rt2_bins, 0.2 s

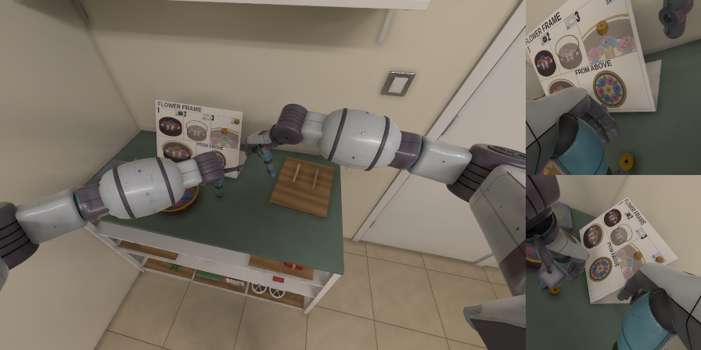R 677 -88 189, 1 0 -100, 85 52 1, 85, tips 21 -14 152, 22 128 153, 8 54 93. L 692 87 70, 0 0 -100, -97 -24 0, 47, tips 22 -23 153, 33 -89 154, 9 -90 154. Base. Head -9 48. Camera 127 -14 732, 67 -11 -74, -16 -99 0

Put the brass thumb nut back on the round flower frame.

0 128 128 128 128 128 128 73 128 128 128 128 128 128 128 128 128 128 126 126 128 128 128 168 128 124 128 128 129 128 128 130 128 128 128 128 128 128
